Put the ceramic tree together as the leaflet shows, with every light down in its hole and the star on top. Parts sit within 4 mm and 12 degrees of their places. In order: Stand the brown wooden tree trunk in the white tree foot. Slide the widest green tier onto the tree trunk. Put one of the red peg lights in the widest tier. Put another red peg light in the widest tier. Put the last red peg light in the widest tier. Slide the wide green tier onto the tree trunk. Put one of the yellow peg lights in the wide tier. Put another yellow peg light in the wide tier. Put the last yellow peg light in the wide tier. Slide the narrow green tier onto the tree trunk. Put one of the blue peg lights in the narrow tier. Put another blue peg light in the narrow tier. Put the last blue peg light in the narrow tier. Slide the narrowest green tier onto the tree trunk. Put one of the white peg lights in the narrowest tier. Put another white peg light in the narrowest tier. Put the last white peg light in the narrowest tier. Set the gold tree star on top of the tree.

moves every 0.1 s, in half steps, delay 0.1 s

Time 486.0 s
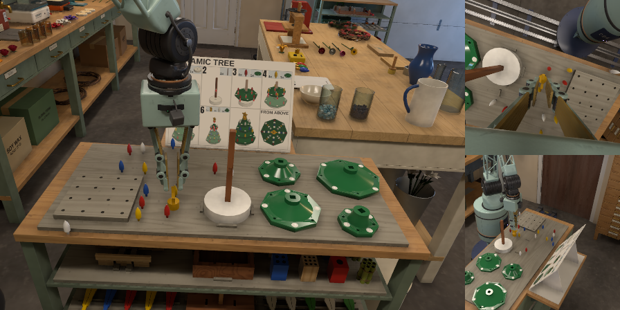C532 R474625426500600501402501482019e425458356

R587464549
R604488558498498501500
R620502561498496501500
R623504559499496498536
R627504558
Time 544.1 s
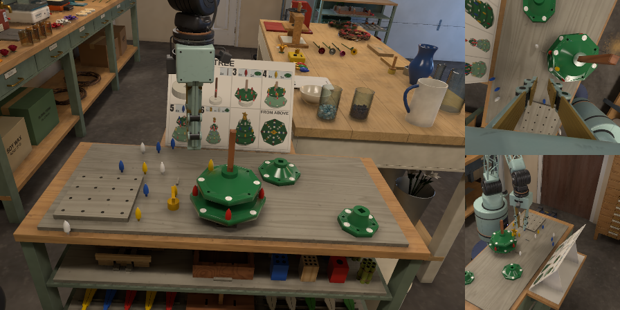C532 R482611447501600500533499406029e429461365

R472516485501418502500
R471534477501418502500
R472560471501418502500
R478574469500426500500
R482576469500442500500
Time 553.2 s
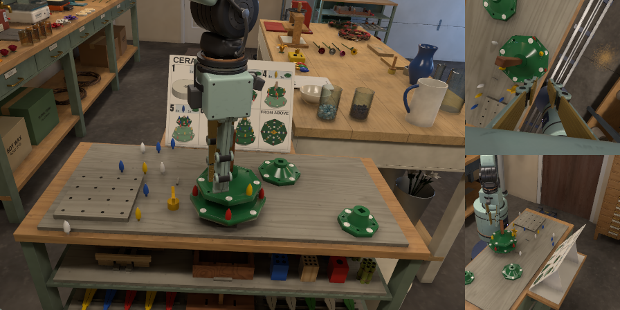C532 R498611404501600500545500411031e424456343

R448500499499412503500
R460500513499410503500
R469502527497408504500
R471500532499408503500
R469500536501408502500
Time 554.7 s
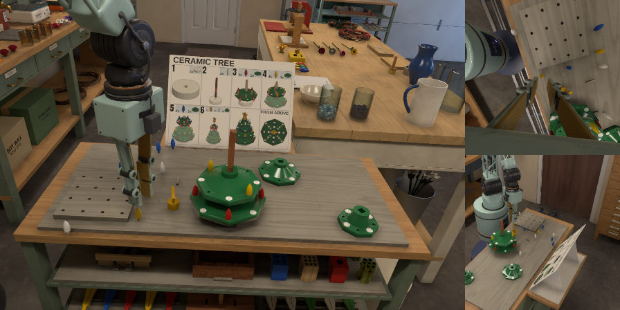C532 R455632411502600499539500592027e416456347

hold
hold
R500500500
R500500500500500500500
R500500500
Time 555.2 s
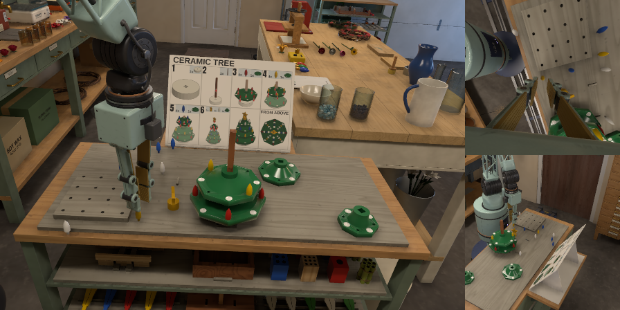C532 R455633411500600500539500592027e417456348

hold
R501510502
R503532501
R504544500
R503540496
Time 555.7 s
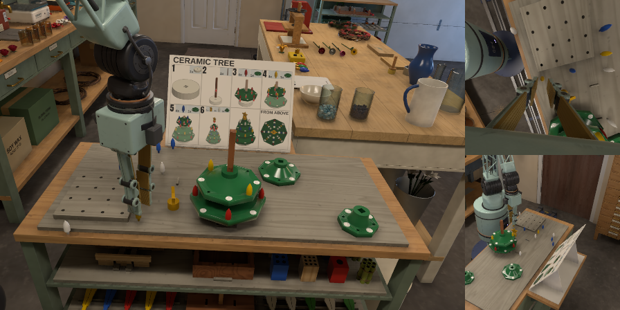C532 R456638411500600500539500592027e421457354

R500526496500500500481
R500514500
R498504501
hold
R500500500
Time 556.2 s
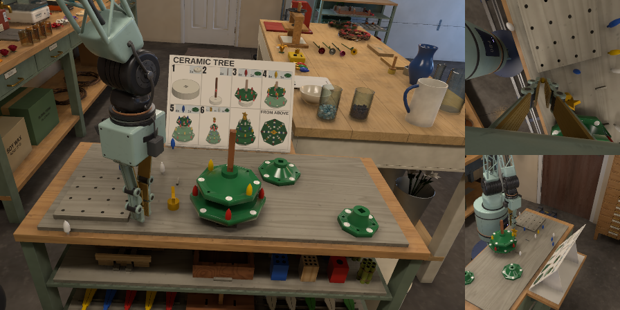C532 R456642411500600500539500592012e423458357

hold
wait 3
R500492500
R504480500500504500500
R515456499500518500500
R529432504500536500500
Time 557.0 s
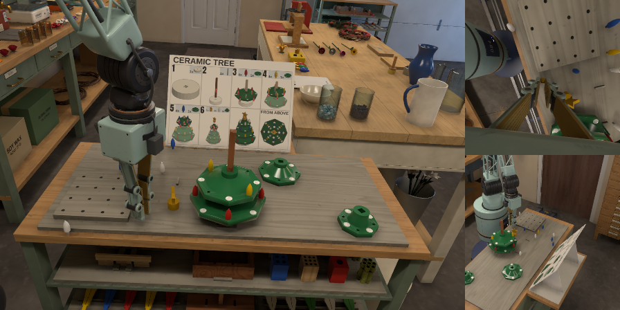C532 R457639411500600500542500591012e420457352

R549410514500558500500
R569406522497576499500
R571422516496586500500
R561446506497588499500
R550470489498588496500
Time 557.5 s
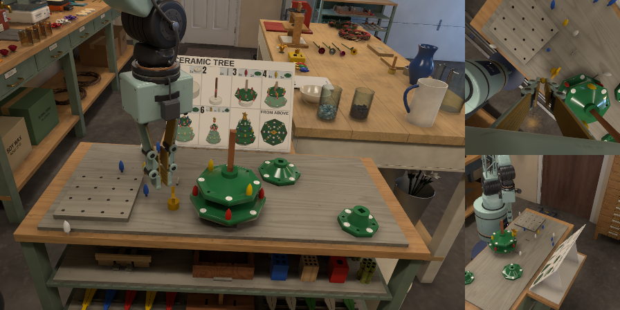C532 R471617414499600500588501548012e417455343

R543488479498588496500
R549500487498590496500
R559504498497590499500
R563504505497588499500
R557504507497582499500
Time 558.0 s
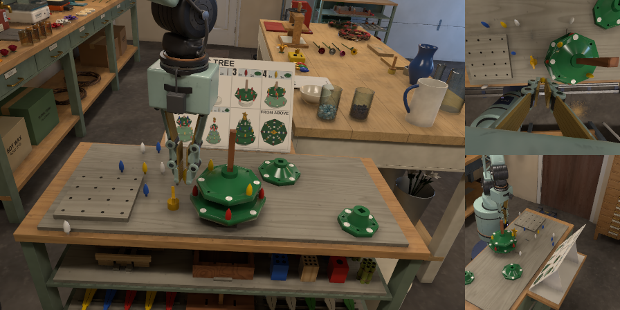C532 R485614412498600500594502466012e423456346

R540502505498564496500
R528504502498542496500
R513504498500522496500
R506506499
R502512499
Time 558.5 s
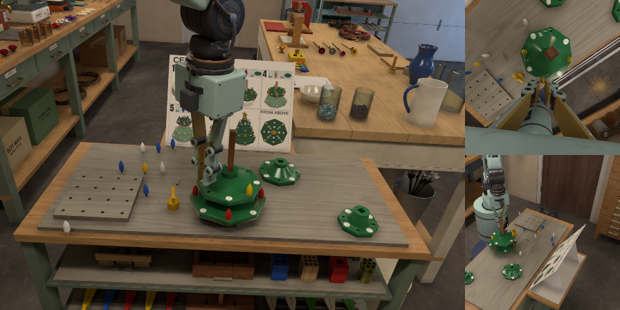C532 R494615413499600500571500429012e427457349

R500516500
R500512500
R500504500
hold
hold
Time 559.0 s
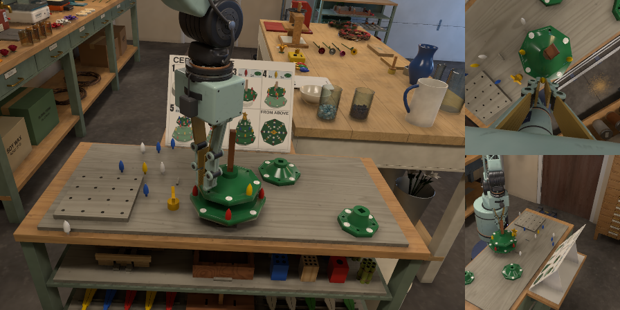C532 R494618413500600500571500429012e428458350

R500502500
R501506502
R501508502
R498510501
R498510501
R500510500
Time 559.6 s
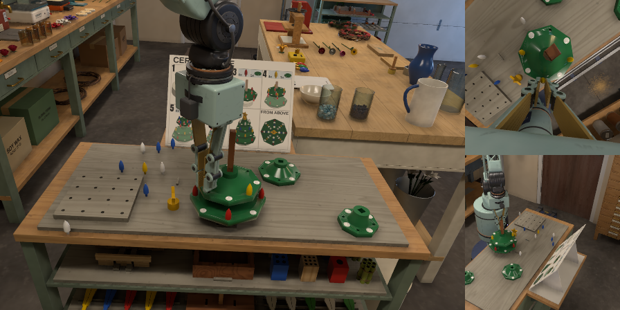C532 R494620413500600500571500429012e430458351

R500512500
R499512498
R499510498
hold
hold
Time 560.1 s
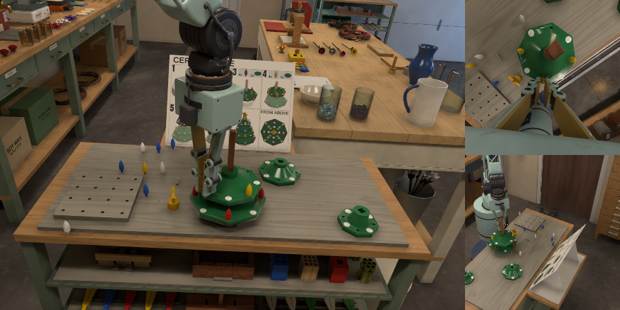C532 R494623413500600500571500429012e431458352

hold
R500500500500500500514
hold
hold
hold
hold
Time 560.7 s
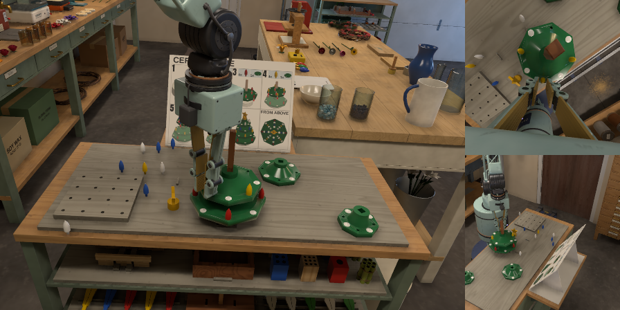C532 R494623413500600500571500429027e431458352

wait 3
R500490500
R499474503
R494446510
R484426521
R457430548498502501500
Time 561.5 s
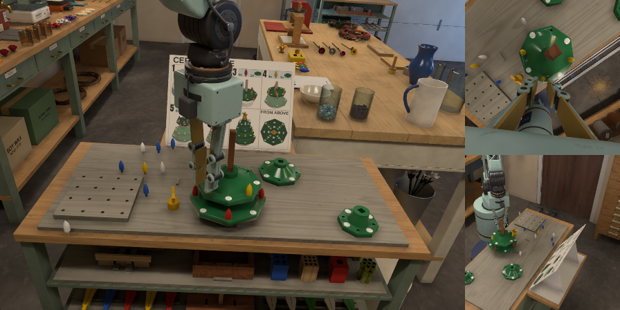C532 R493614414500600500571500429027e425457348

R432450574499502503504
R417476590499502503500
R415496594501504502500
R412524602
R414544605503502505497
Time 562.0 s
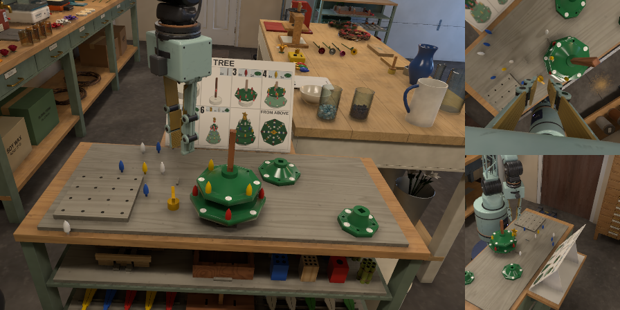C532 R474606435502600498568497427031e420457354

R413570603
R411588595505502506500
R426592577507504505500
R447584555
R472560529
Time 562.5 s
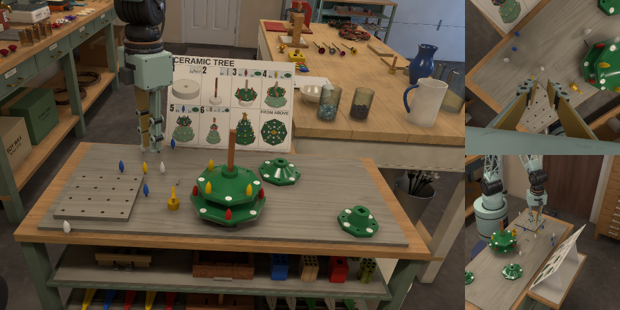C532 R452626459502600497567497425028e421464379

R490534512
R498514501
R498506501504500503500
R500502500
hold
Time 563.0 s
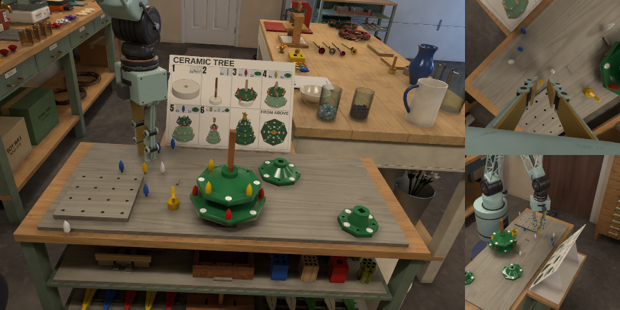C532 R450632461500600500567500425027e422465382

R500504500
R500520500
R501540502
R499544503
R498532501500500500481
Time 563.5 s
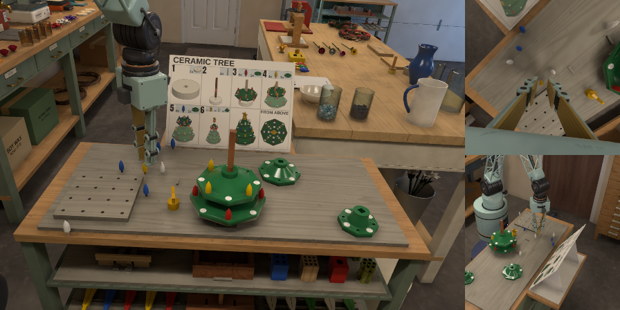C532 R450638462500600500567500425028e424467387

R500518500
R500510500
hold
hold
hold
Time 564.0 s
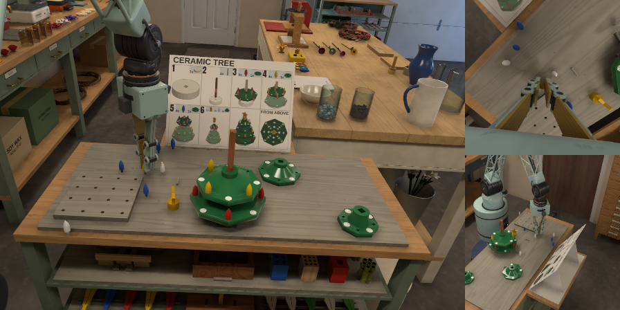C532 R450642462500600500567500425012e425468389

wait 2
R500494500
R500482500
R507452496
R519424493
R550406484
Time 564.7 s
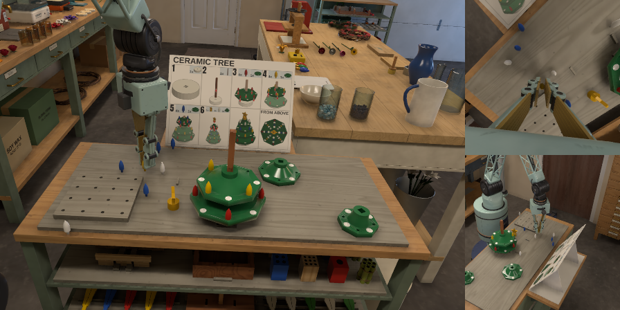C532 R451635461500600500567500425012e423465381

R581406475498498501500
R609424464
R624448457
R624476457496498497500
R620494458
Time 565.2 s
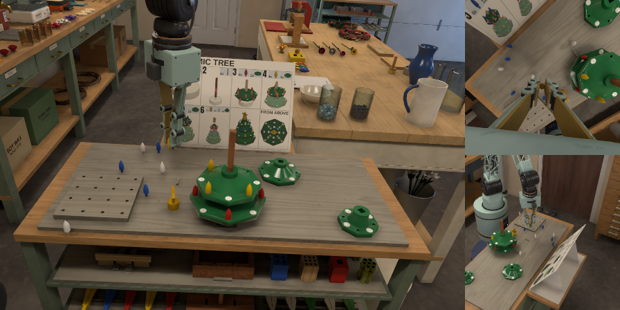C532 R476615453497600501568503426012e430462369

R622506462496498493500
R625506460
R623504459497498495500
R617502457497498495500
R595500466
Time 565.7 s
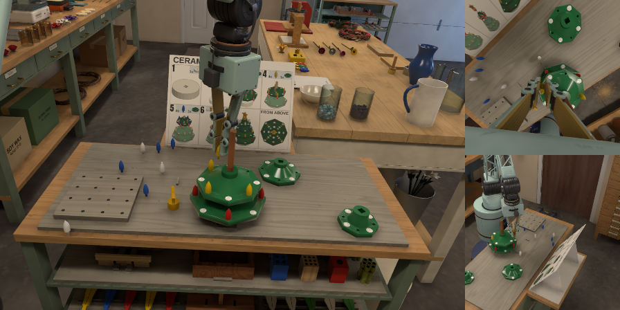C532 R508615443497600501569503428012e445465370

R567500478
R535502489
R515508499
R504516503
R502520499
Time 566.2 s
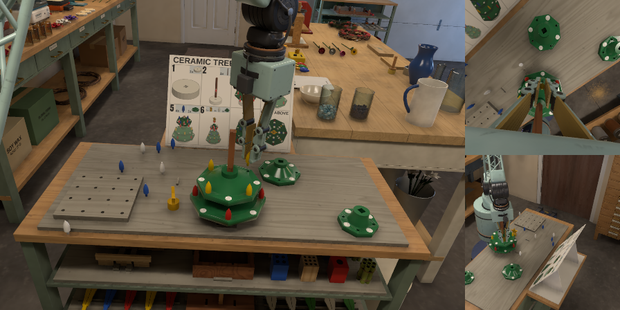C532 R521616439499600500570500428012e450467371

hold
hold
hold
R500502500
hold
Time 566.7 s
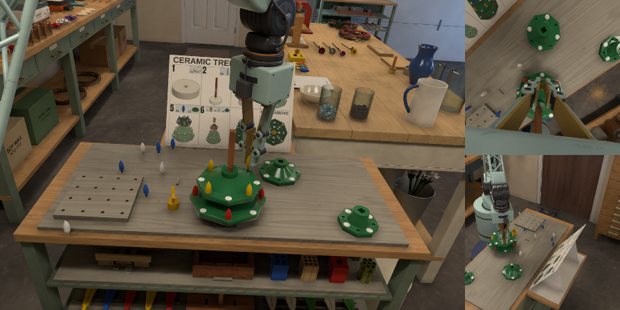C532 R521618439500600500570500428012e450467371

hold
R501502502
R501508502
R500510500
R500510500
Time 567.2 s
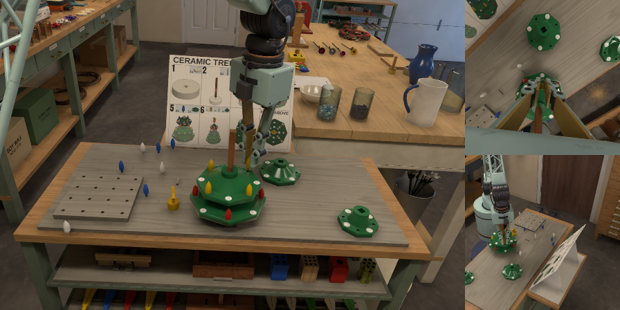C532 R521619439500600500570500428012e451468372

R498510501
R498512501
R498512501
hold
R500502500
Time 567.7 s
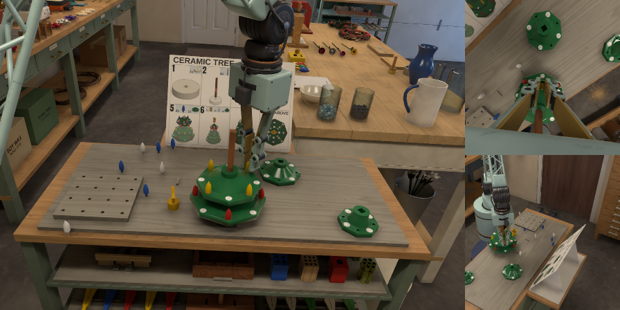C532 R521622439500600500570500428012e452468373

hold
hold
R500500500500500500514
R500500500500500500513
hold
hold
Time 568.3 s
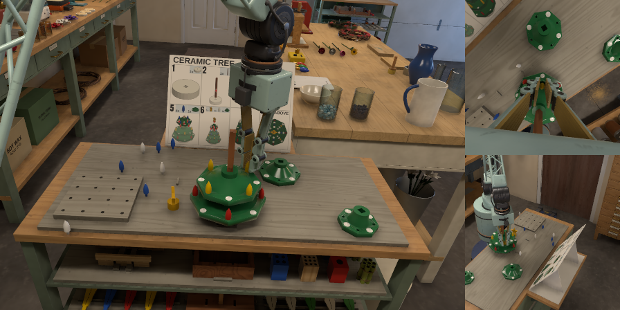C532 R521622439500600500570500428027e452468373

hold
hold
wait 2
R503490501
R505478506500502500500
R520468522500516500500
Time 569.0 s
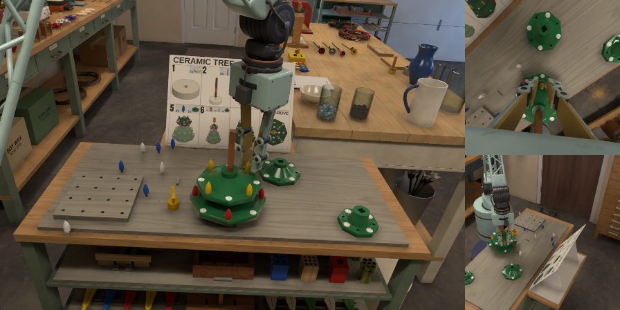C532 R521620440500600500569500428026e451468372

R536468540500532500530
R554482565500552500500
R565504582500568500500
R575528592500574500500
R576544590500572500500
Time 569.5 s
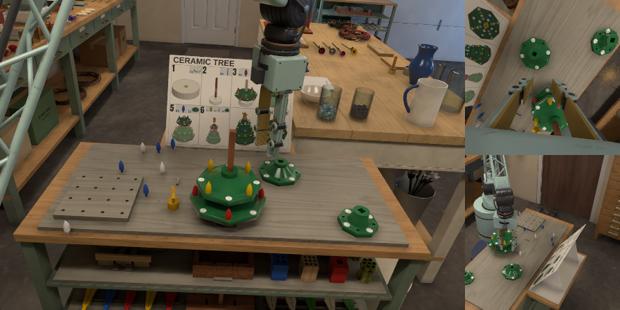C532 R536617457499600499525499403056e463477385

R563560574502560499500
R545566551503542496500
R522550527504522496500
R507528510
R500510500504502496500
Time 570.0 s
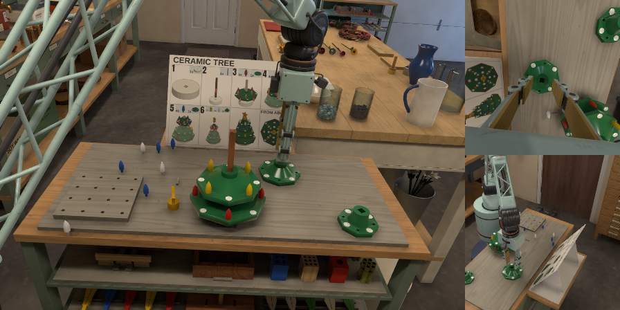C532 R546630469498600499492498400056e474488397

hold
hold
hold
R500516500
R502530499
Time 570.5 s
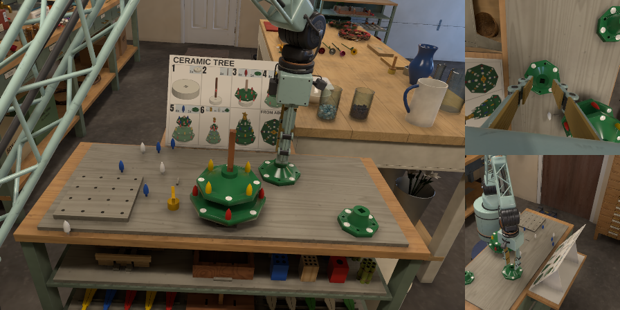C532 R546631469500600500491500400056e474488397

R503532501
R500518500500500500473
R501510502
hold
R501504502
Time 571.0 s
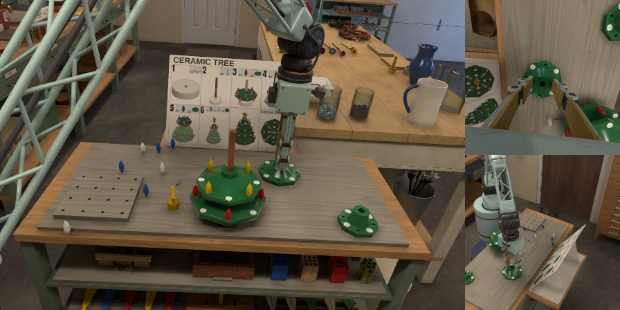C532 R546637470500600500492500400045e475490399

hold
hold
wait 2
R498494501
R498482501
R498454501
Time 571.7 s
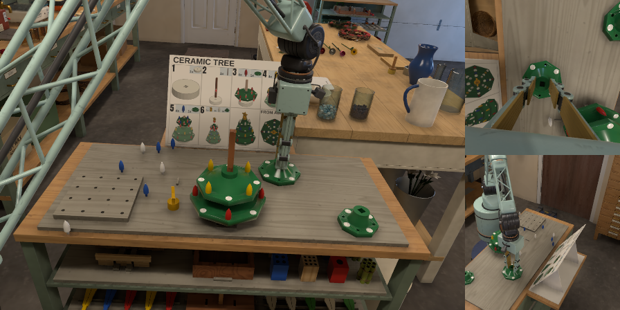C532 R546636470500600500492500400039e475489398

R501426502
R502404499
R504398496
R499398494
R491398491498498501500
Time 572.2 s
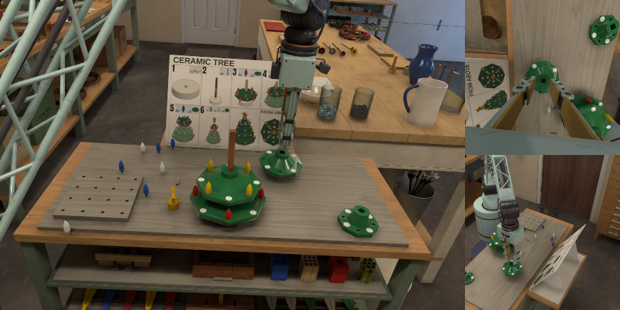C532 R546614469500600501492501400040e468482391

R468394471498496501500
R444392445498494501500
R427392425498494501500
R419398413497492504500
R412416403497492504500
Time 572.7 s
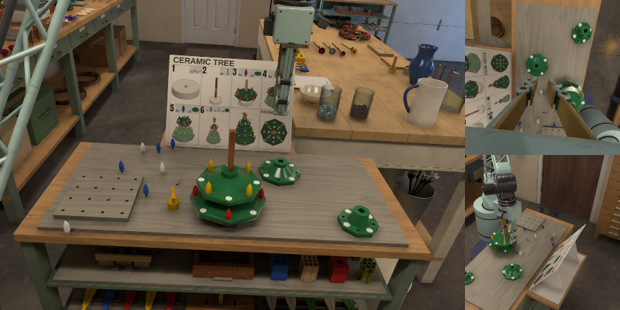C532 R534585456501600501496501400029e450467372

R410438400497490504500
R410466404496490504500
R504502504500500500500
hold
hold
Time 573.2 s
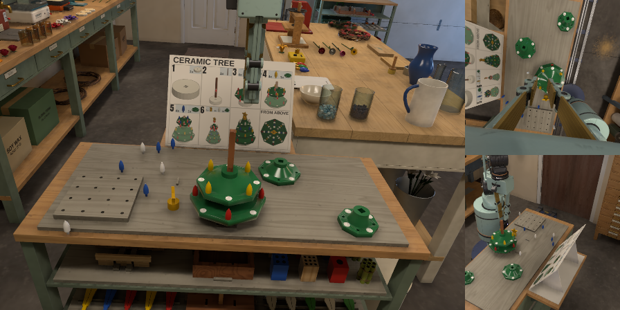C532 R522574443504600505501505400029e438461360

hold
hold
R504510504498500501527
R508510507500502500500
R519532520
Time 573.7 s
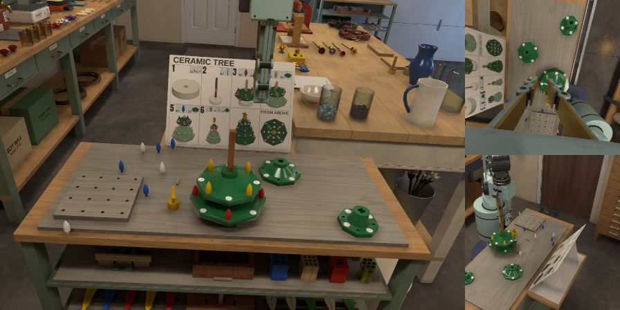C532 R523576444502600502500502400029e440462362

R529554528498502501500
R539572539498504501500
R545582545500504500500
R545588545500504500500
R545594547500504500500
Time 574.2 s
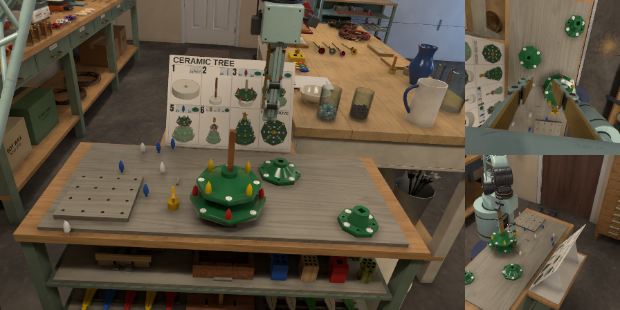C532 R532593453500600500497500400056e454471377

R543596546502504499500
R543592546503504496500
R542592544503504496500
R540592545501504497500
R530582534
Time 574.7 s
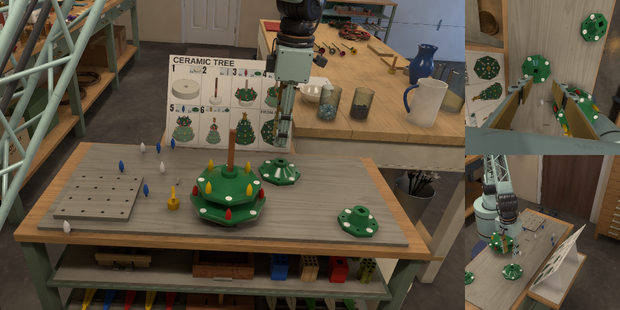C532 R543619465499600498493498400056e471484393

R518570522504502498500
R508544507
R503524501
R497506499
hold
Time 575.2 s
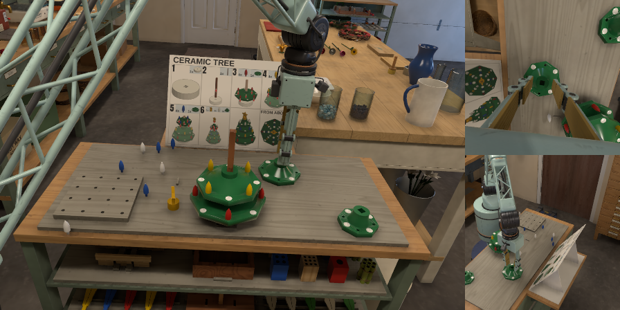C532 R547632469499600499492499400056e475489398

R500500500
hold
R500502500
R501512502
R502522504
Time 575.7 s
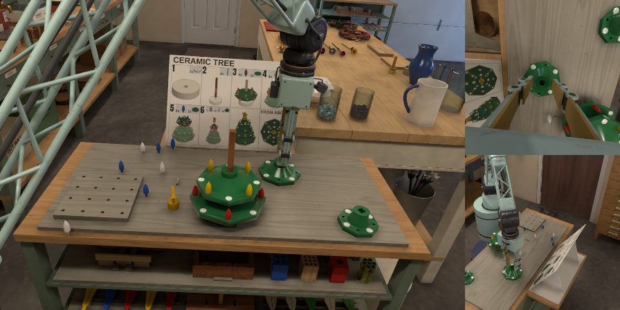C532 R547633469499600500492500400056e475489398

R499524503
R496516500500500500473
R497510499
hold
hold
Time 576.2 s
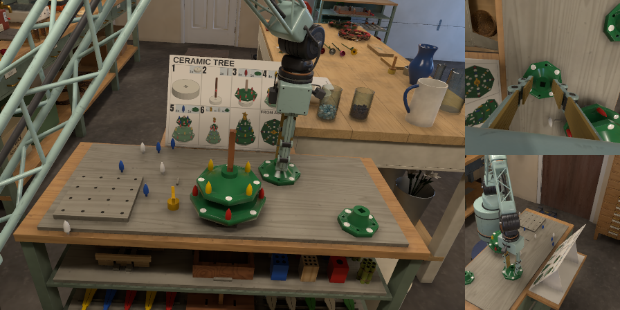C532 R546637470499600500492500400051e476491399

hold
hold
hold
hold
R497490499
R497476499
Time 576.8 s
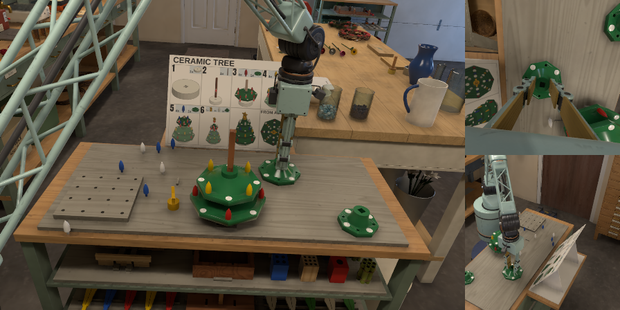C532 R546637470499600499492499400039e476490399

R500444500
R501416502
R497394499
R487390495
R456390484500498500500
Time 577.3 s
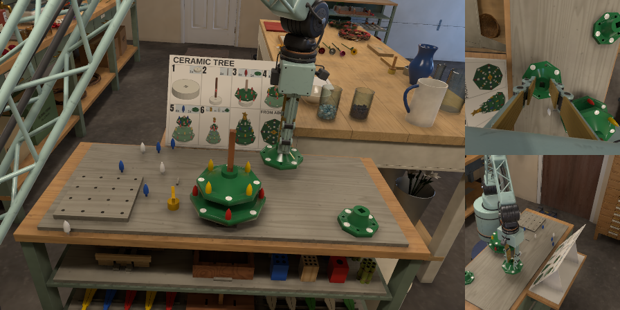C532 R546618470500600500492500400039e469483392

R423390471498494501500
R404392451497492499500
R402398437498492501500
R406400424497490504500
R416400412498490505500
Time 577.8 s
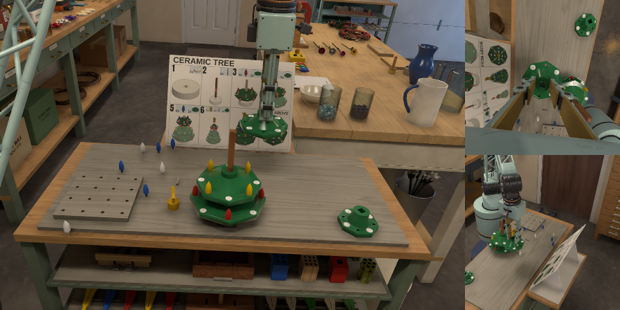C532 R524590458502600501498501400038e444466371

R427414398496490506500
R439434390496490504500
R457464401496492504500
R475484419496494504500
R491508451
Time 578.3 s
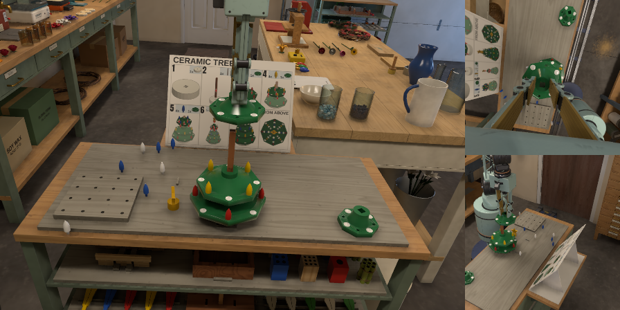C532 R508573431501600502507502400038e426457348

R496526478
R500532496
R501526502
R501512502
R500504500
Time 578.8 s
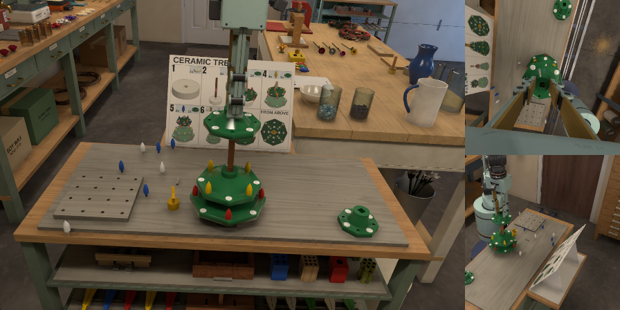C532 R507579427499600499507499400038e427457349

hold
hold
hold
R501502497
R503504496
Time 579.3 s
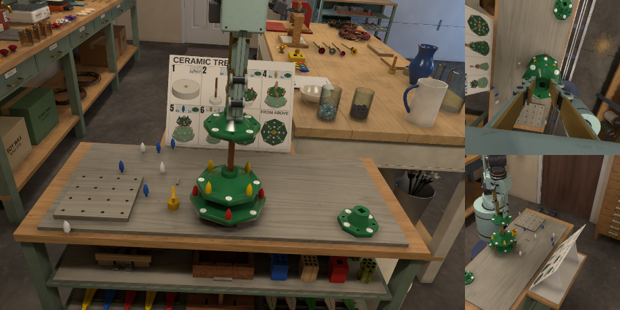C532 R507579426500600500507500400038e427457349

R503506496
R502508499
R500508500
R500506500
hold
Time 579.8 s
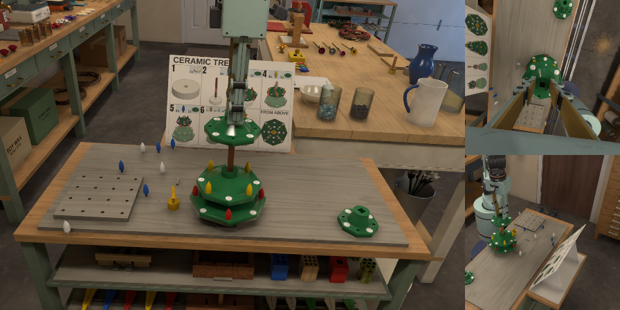C532 R508582426499600500507500400038e428457349

hold
hold
R500504500
R500512500
R500532500
R499550498
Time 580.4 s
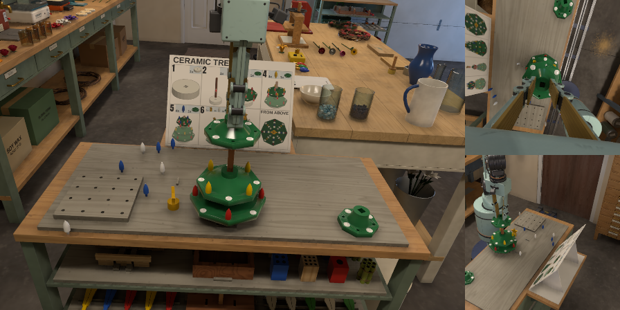C532 R508585426499600500507500400038e429458350

R500566500
R500570500
R501568502
R503560501
R500538500
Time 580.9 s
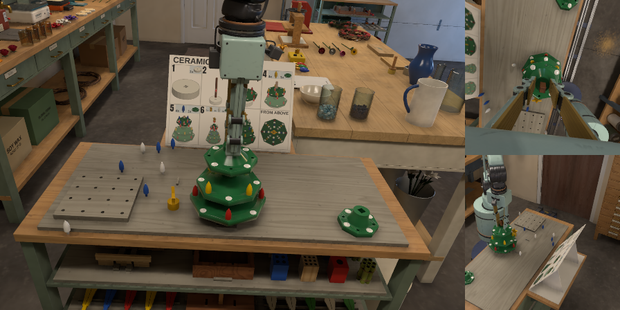C532 R508604426499600499507499400038e435460356

R498518501
R497504499
hold
hold
hold
R500500500500500500515
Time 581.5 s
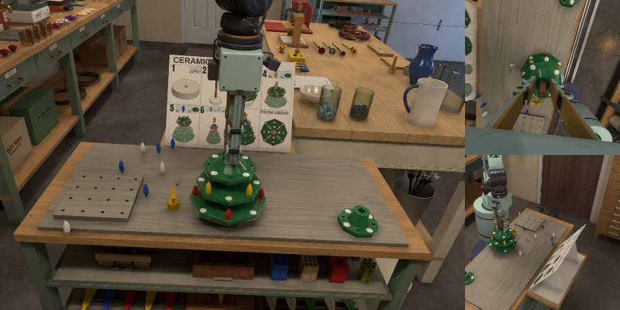C532 R508607426500600500507500400038e435460357

hold
hold
hold
hold
hold
